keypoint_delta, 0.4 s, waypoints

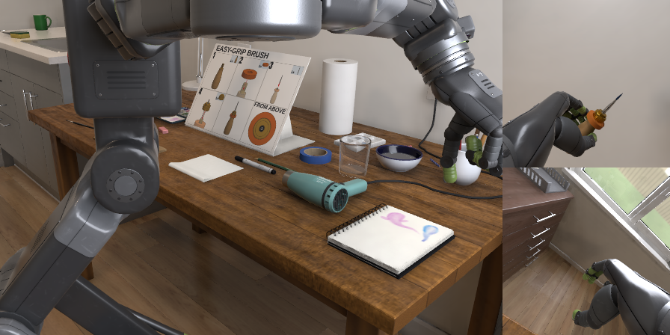R 283 230 530, 0 100 0, 71 0 -70, 59, tips 15 10 124, 24 84 125, 6 84 125, -10 40 66, -21 39 59. L 75 83 1628, 34 46 82, -75 65 -5, 23, tips 15 -26 124, 21 -62 125, 4 -65 125, -12 -65 121, -27 -60 109. Base. Camera 476, 0 37 93, 100 0 0

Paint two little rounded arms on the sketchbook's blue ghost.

R500500501503500495498500502t500500500i500500500m500500500r500500500l500500500 L583510419546491486522509478t499489498i499505499m500503499r500502499l500499500 B500500500
